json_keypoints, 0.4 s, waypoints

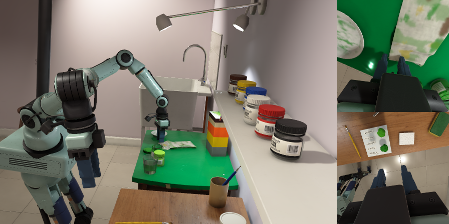R 303 -636 285, 18 0 -98, 0 -100 0, 39. L 419 349 -2, -1 0 -100, 38 -92 -1, 27. Camera 490 -1308 668, -2 96 -29, 100 4 6
{"right": {"points": [281.8, -636.4, 403.4, 303.0, -606.7, 285.4, 303.1, -665.8, 285.3]}, "left": {"points": [420.0, 348.4, 118.5, 428.1, 327.2, -1.7, 410.0, 370.5, -1.4]}}

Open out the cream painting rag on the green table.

{"right": {"points": [281.7, -636.6, 403.3, 302.9, -606.9, 285.3, 303.0, -666.0, 285.2]}, "left": {"points": [419.9, 348.1, 100.6, 427.9, 327.0, -19.5, 409.8, 370.4, -19.2]}}
